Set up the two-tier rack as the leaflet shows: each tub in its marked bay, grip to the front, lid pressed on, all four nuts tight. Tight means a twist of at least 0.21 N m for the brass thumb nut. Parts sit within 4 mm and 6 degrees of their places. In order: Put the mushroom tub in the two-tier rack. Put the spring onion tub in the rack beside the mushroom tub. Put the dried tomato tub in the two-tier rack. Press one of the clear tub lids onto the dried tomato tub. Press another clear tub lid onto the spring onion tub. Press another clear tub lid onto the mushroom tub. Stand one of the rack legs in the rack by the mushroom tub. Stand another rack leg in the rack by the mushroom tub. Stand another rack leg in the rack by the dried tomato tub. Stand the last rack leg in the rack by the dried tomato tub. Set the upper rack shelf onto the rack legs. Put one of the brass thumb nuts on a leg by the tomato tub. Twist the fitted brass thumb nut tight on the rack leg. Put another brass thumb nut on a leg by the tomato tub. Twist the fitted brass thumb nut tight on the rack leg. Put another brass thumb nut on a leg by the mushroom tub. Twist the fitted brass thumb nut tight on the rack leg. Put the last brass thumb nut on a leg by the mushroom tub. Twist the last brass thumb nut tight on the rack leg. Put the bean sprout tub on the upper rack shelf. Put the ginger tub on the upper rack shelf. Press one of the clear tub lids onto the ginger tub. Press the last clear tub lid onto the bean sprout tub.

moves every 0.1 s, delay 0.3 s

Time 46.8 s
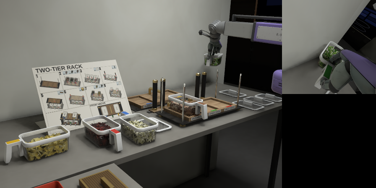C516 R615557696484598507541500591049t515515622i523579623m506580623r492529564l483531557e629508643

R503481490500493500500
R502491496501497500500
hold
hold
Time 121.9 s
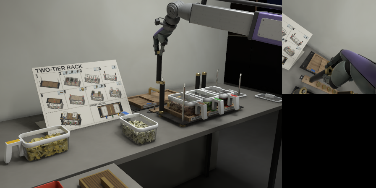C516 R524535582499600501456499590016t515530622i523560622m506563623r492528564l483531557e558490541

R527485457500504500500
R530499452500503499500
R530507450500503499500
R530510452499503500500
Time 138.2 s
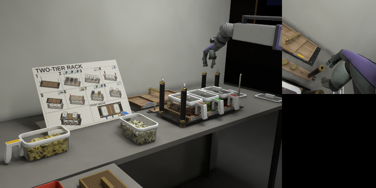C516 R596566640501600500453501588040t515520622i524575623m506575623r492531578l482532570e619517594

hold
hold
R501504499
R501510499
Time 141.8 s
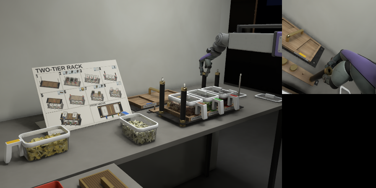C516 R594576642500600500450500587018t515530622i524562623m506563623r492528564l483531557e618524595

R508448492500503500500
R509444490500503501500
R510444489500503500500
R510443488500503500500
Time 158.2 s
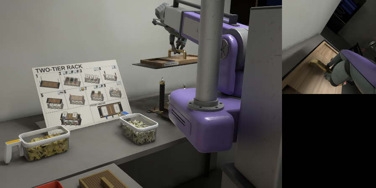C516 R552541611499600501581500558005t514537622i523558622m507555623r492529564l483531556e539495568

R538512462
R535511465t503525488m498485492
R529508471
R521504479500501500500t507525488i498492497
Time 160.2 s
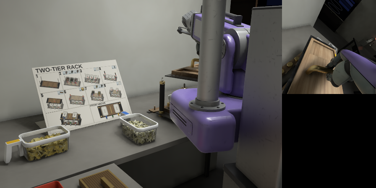C516 R578552585500600500582500557003t505538620i522554621m507558624r492529564l483531556e561505541

R489495499 B498489500
R488494499t510525488m496485493 B497488500
R488494499 B497487500
R486494499 B497486500
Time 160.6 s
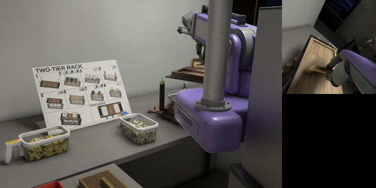C516 R577552585500600500582500557004t508537621i522555621m510557624r492529564l483531556e562505541

R485494500 B497486501
R485494499 B496485501
R484494499 B496484500
R485494499 B497484500
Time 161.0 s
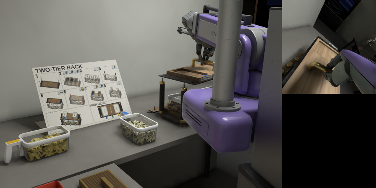C516 R578552585500600500582500557005t511536622i522557622m509556624r492529564l483531556e563505542

R484494499 B497484500
R483494499 B496484500
R484494499 B496484500
R484494499 B496485500
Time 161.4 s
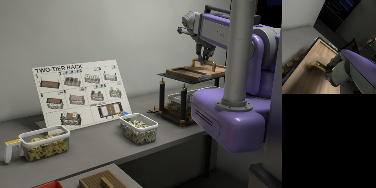C516 R578552585500600500582500557005t512536622i522557622m509556624r492529564l483531556e564505542

R485494499 B497485500
R485494499 B497486500
R486494499t507526487m496485492 B497486500
R487494499 B497487500
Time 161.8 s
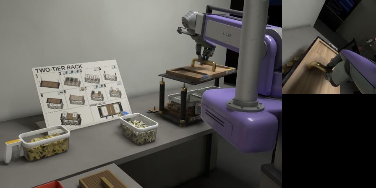C516 R577552585500600500582500557005t511537622i522556622m509557624r492529564l483531556e566505542

R489494499 B497488501
R489494499 B497489501
R491494498 B498490500
R492494499 B498491500
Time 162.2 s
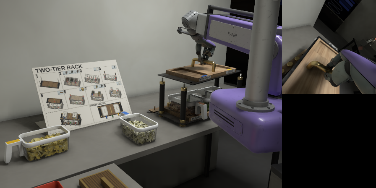C516 R577552585500600500582500557005t512536622i522556622m510556624r492529564l483531556e566505543

R493494500 B499493500
R495494499 B499495500
R497494499i500493498m495484491 B499496500
R498494499
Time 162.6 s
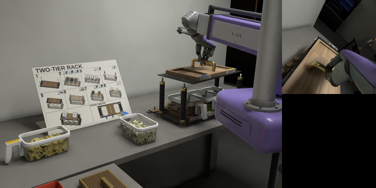C516 R577552585500600500582500557005t512536622i522557622m510556624r492529564l483531556e567505543

hold
hold
hold
hold
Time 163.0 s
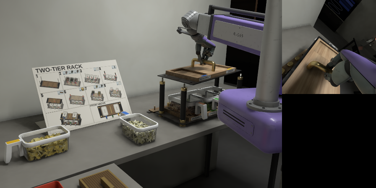C516 R577552585500600500582500557005t512536622i524556622m510556624r492529564l483531556e567505543

hold
R501494499500501500500
R502494499
R502494499500502500500
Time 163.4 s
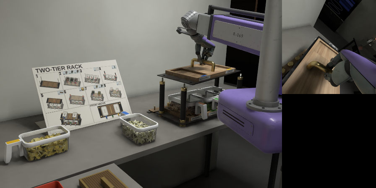C516 R577552585500600500582500557005t512536622i524556622m510556624r492529564l483531556e567505543

R502494499500503500500
R502494499500503500500
R502494499500503499500t507527486i498494498
hold
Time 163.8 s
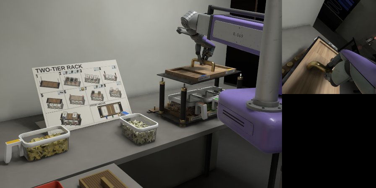C516 R577552585500600500584500555005t512536622i524556622m510556624r492529564l483531556e567505544

R502493499499502500500
R502493499499503500500
R502494499500503500500
R502494499500503500500
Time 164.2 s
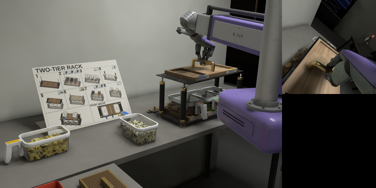C516 R577552585501600500585499552005t513537622i523557622m510556624r492529564l483531556e566505545

R502494499500503500500
R502494499500503499500t506526487m495483491
R502494499499503499500
R502493499499503500500
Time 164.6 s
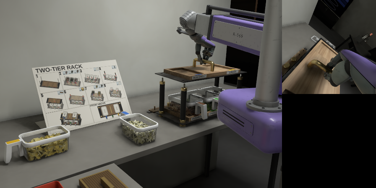C516 R578552585501600499588499548005t514537622i523558622m510556624r492529564l483531556e565505546

R502493499500502500500
R502494499500502500500
R502494499500502500500
R502494499500502500500
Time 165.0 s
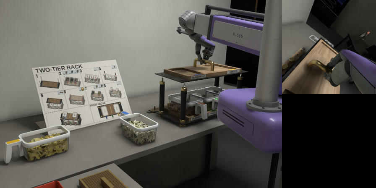C516 R578551585502600499589499545005t514537622i523558622m510556624r492529564l483531556e565505547

hold
Rt505526487i499493498m495482490
hold
hold
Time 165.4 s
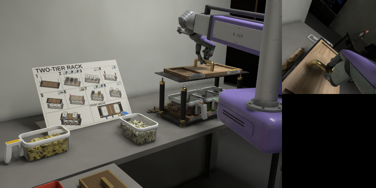C516 R578551585502600499591499542005t514537622i523558622m510556624r492529564l483531556e565505547

Rt505526487m497484491
hold
hold
R501494500500499500500t503526487m495483490
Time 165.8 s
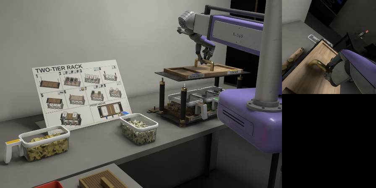C516 R578551585502600499591499542005t513537622i523558622m508556624r492529564l483531556e565505547

R501495500
R501495499499498500500
Rm497484491
R501495499500498500500
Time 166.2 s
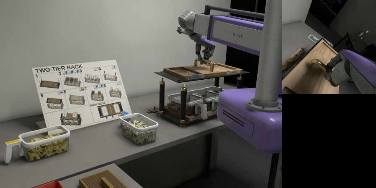C516 R578552585502600499590499543005t513537622i523558622m508556624r492529564l483531556e565505547

R501495499500498500500m498485492
R501495499500498500500m500486493
R501495499500498500500m501487493
R502496499499498500500
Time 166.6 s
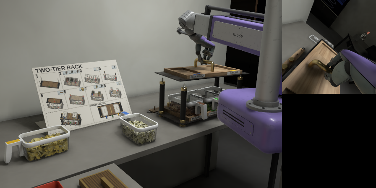C516 R578552585502600498589499546005t512537621i523558622m504556624r492529564l483531556e565505547

R501495499499498500500m499486492
R501495499500498500500
Rt503525487m498484491
R502495499500499500500
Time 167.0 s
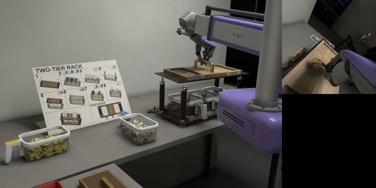C516 R578553585503600497588499548005t513537622i523559622m507557624r492529564l483531556e565505547

hold
R501494499500499501500
R501494499
R501494499500500500500
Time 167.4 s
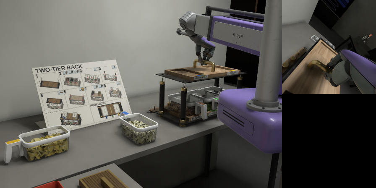C516 R578553585503600498587499550005t512537621i523558622m507557624r492529564l483531556e565506546

hold
hold
hold
R501495499500500499500
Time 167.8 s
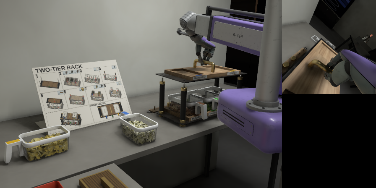C516 R578553585502600498587499550005t512537621i523558622m507557624r492529564l483531556e566506546

hold
R501496500499499499500
R502497500499499499500
R502499500500500499500
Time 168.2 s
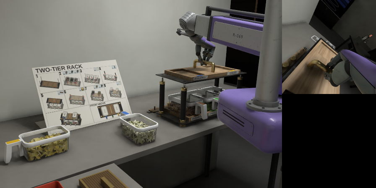C516 R578553585503600498586498550005t512537621i523558622m507557624r492529564l483531556e565506546

R501499499
R501498499
R501496499
R501495499
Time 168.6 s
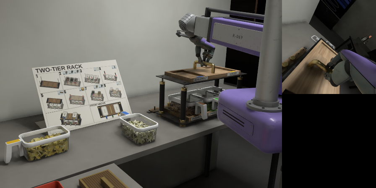C516 R578555585504600497586497551005t512537621i523558622m507557624r492529564l483531556e565508546

hold
hold
R502490499499500501500
R503487500498499502500
